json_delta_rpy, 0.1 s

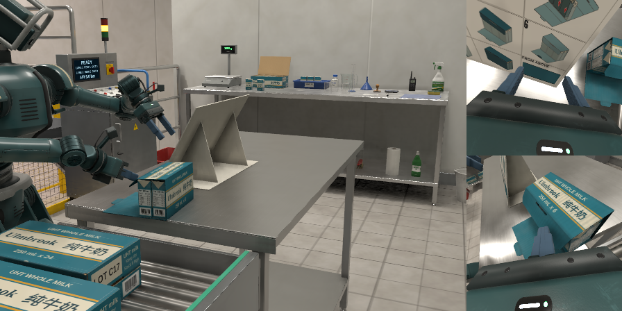R 488 -184 103, 46 73 -50, 85 -53 0, 0. L 487 169 158, 63 -11 -77, -17 -99 0, 78. Base. Camera 945 -1456 471, -13 96 -23, 99 14 0

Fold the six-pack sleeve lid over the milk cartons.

{"right": {"position": {"x": 2.7, "y": 0.0, "z": -1.9}, "rotation": {"roll": 0.1, "pitch": -0.1, "yaw": -0.6}, "grip": 0.01}}
